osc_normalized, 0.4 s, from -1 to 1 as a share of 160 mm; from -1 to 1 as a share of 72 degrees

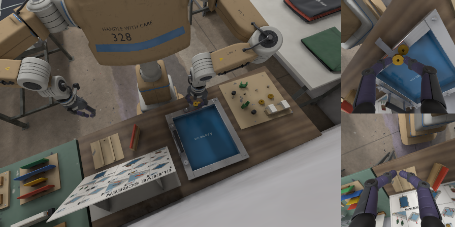R 260 -312 161, 0 0 -100, 20 98 0, 4, tips 0 -11 146, 0 10 146. L 281 190 81, 0 0 -100, 56 83 0, 23, tips 0 20 146, 0 -20 146. Base. Camera 648 37 836, -41 2 -91, 21 98 -7

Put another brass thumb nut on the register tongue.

[0.000, -0.006, -0.002, 0.000, 0.000, 0.000, 0.92, 0.000, 0.000, 0.000, 0.000, 0.000, 0.000, 0.011, -0.265, -0.049, 0.000, 0.000, 0.000, 0.89, 0.000, 0.000, 0.000, 0.000, -0.001, 0.000, 0.000, 0.000, 0.000]
